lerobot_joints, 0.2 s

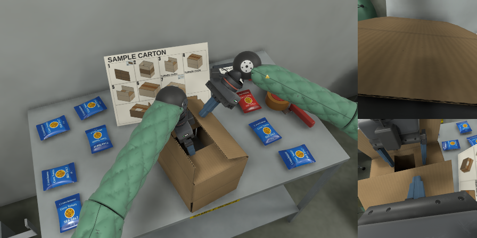R joints 79 21 -68 67 -69 76 -57, 961 45 281, -10 71 -70, 99 15 0, 0. L joints 92 34 -91 81 100 -82 -44, 919 131 240, -1 -22 -98, 100 -1 0, 108. Torso joints 634. Base. Camera 396 385 1110, 55 -25 -80, -39 -92 2
{"right_j1.pos": 79.2, "right_j2.pos": 21.0, "right_j3.pos": -67.9, "right_j4.pos": 66.7, "right_j5.pos": -69.2, "right_j6.pos": 75.7, "right_j7.pos": -57.4, "right_grip.pos": 0, "left_j1.pos": 92.4, "left_j2.pos": 34.0, "left_j3.pos": -90.6, "left_j4.pos": 81.0, "left_j5.pos": 100.2, "left_j6.pos": -81.8, "left_j7.pos": -44.0, "left_grip.pos": 98, "t1.pos": 634.5, "forward.pos": 0.0, "left.pos": 0.0, "turn_left.pos": 0.0}

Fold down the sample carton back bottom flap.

{"right_j1.pos": 78.8, "right_j2.pos": 20.7, "right_j3.pos": -68.2, "right_j4.pos": 66.6, "right_j5.pos": -69.6, "right_j6.pos": 75.3, "right_j7.pos": -57.6, "right_grip.pos": 0, "left_j1.pos": 92.4, "left_j2.pos": 34.0, "left_j3.pos": -90.6, "left_j4.pos": 80.9, "left_j5.pos": 100.2, "left_j6.pos": -81.8, "left_j7.pos": -44.0, "left_grip.pos": 98, "t1.pos": 634.1, "forward.pos": 0.1, "left.pos": -0.1, "turn_left.pos": 0.0}
